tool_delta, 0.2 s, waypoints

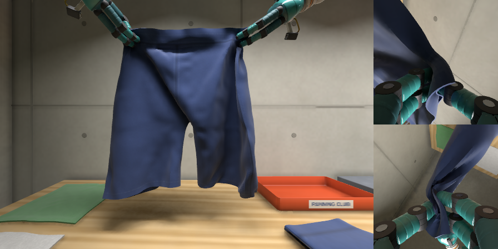R 161 -247 403, -84 47 29, 0 53 -85, 0, tips 0 -7 145, 12 8 148, -12 5 147. L -156 -247 403, 50 49 71, -12 -77 62, 0, tips 0 7 146, 12 -3 147, -12 -5 147. Base. Head 0 0. Camera 314, 0 0 100, 100 0 0

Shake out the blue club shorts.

R500502498499500502500t500531479i500473485m500473484 L500499498501500499500t500468478i500526484m500525485 B500500500 E500501
